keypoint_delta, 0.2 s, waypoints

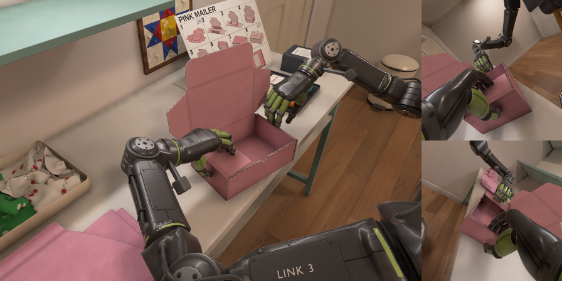R 207 509 701, -21 97 -15, -77 -26 -59, 36, tips 15 21 124, 21 73 126, 4 72 125, -13 73 122, -28 74 109. L 25 518 542, 42 85 32, -68 53 -52, 61, tips 15 -8 124, 21 -83 125, 4 -85 125, -13 -83 122, -27 -84 110. Base. Camera 596, 0 64 77, 100 0 0

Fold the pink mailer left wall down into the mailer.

R497508499510501505502501499t500500500i500499499m500506502r500500500l500500500 L512505511487498488473530476t500493500i500502500m500501500r500504500l500502499 B500500500
